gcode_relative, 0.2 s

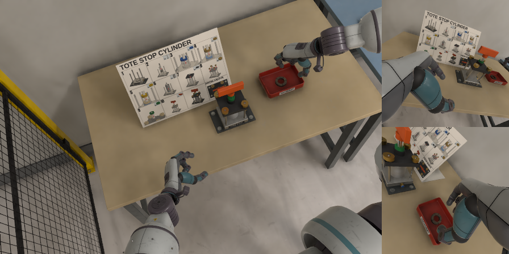R 706 -207 141, 1 0 -100, 92 39 1, 39, tips 22 17 146, 22 100 146, 9 54 93. L 578 315 144, 3 -77 -64, -100 -3 0, 42, tips 21 -15 153, 22 -101 155, 9 -54 92. Base. Camera 121 445 1350, 44 -14 -89, -52 -85 -12

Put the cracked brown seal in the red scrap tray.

T1 G91 G1 X-29.4 Y0.3 Z17.6 A0.2 B0.3 C-6.9 S39.2
